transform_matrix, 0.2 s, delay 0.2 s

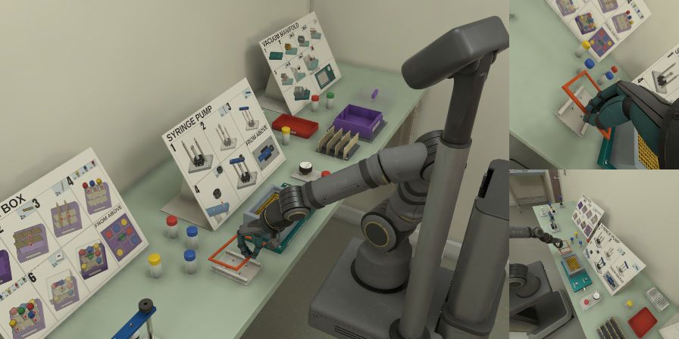R 338 175 71, 0 0 -100, 100 -2 0, 1, tips 13 32 104, 19 46 105, 6 45 105. Base. Camera -153 1008 974, 41 -72 -56, -87 -49 -1
matrix: 0.018 1.000 -0.001 0.338 1.000 -0.018 0.002 0.175 0.002 -0.001 -1.000 0.071; gripper: 0.001; thumb: 0.013 0.032 0.104; index: 0.019 0.046 0.105; middle: 0.006 0.045 0.105
base: 0.000 0.000 0.000

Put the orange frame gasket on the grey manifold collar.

matrix: -0.012 1.000 0.002 0.310 1.000 0.012 0.000 0.179 0.000 0.002 -1.000 0.119; gripper: 0.000; thumb: 0.014 0.045 0.099; index: 0.019 0.040 0.103; middle: 0.004 0.036 0.100
